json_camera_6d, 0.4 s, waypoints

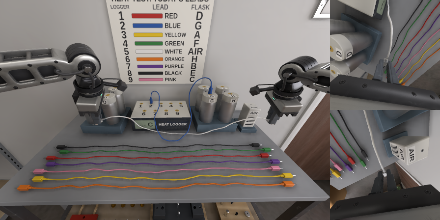R 418 37 490, 21 72 66, 15 -69 71, 11. L -235 30 436, -21 70 69, 17 72 -68, 11. Base. Head -3 31. Camera 1197, 0 -85 -52
{"right": {"position": [0.418, 0.037, 0.490], "rotation": [-0.966, 0.055, 0.252, 0.145, -0.690, 0.709], "gripper": 0.011}, "left": {"position": [-0.235, 0.030, 0.436], "rotation": [0.963, 0.029, 0.268, 0.166, 0.718, -0.675], "gripper": 0.011}, "base": [0.000, 0.000, 0.000], "head": [-0.044, 0.550]}

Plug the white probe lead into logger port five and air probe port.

{"right": {"position": [0.459, -0.009, 0.481], "rotation": [-0.915, -0.332, 0.230, 0.400, -0.669, 0.627], "gripper": 0.000}, "left": {"position": [-0.105, -0.003, 0.443], "rotation": [0.888, -0.383, 0.254, 0.457, 0.677, -0.577], "gripper": 0.000}, "base": [0.000, 0.000, 0.000], "head": [-0.042, 0.551]}
